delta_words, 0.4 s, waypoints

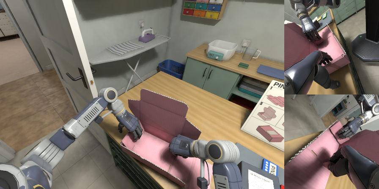R 158 590 287, 13 95 27, -90 0 44, 0, tips 14 38 123, 21 49 125, 3 51 124, -12 52 122, -28 52 110. L -69 590 381, -7 100 4, -89 -8 45, 72, tips 15 -2 124, 21 -89 126, 4 -90 125, -12 -91 122, -27 -92 108. Base. Head 14 40. Camera 1489, 0 65 76, 100 0 0

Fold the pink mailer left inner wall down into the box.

R right 3 down 8 tipnear 1 cw 1t505531484i498481490m501494497r501495498l502496499 L left 8 up 4 near 21 tipnear 2 ccw 11 tipright 5 open 5t500504500i500497501m501498500r500494500l499495498 B500500500
